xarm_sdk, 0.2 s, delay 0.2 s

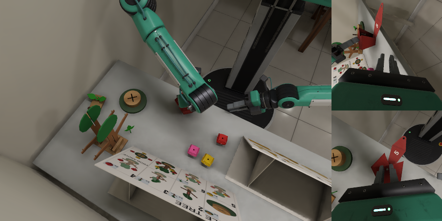R 459 -237 88, -42 -28 -86, -56 83 0, 16. L 403 -62 39, 25 -78 -57, -18 54 -82, 15. Base. Camera 918 -153 888, -42 -16 -89, -37 93 1
right.set_servo_cartesian([458.6, -236.9, 88.1, -179.9, -30.1, -146.2])
right.set_gripper_position(122)
left.set_servo_cartesian([403.3, -62.3, 38.9, -124.5, -0.2, -162.0])
left.set_gripper_position(114)
base.move(0.0, 0.0, 0.0)

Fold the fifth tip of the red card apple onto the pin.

right.set_servo_cartesian([458.8, -236.7, 87.3, -179.9, -30.1, -146.2])
right.set_gripper_position(0)
left.set_servo_cartesian([403.4, -62.2, 38.8, -124.6, -0.2, -162.0])
left.set_gripper_position(115)
base.move(0.0, -0.1, 0.0)
